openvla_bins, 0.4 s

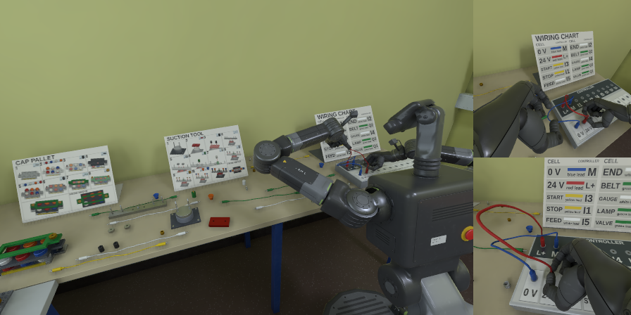R 670 59 1194, -54 78 33, -12 -45 88, 0, tips 19 35 105, 19 54 107, 7 44 72, -10 40 64, -21 39 57. L 512 -53 1083, 69 60 39, 11 45 -89, 12, tips 17 -28 106, 17 -66 108, 6 -43 74, -10 -40 66, -21 -39 59. Base. Camera 1496, -6 -89 -46

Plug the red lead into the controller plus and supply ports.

128 134 131 128 128 128 0 128 128 128 128 128 128 128 128 125 128 128 125 128 128 126 128 128 128 128 128 128 32 128 128 128 128 128 128 128 128 128 128 128 128 128 128 128 128 128 128
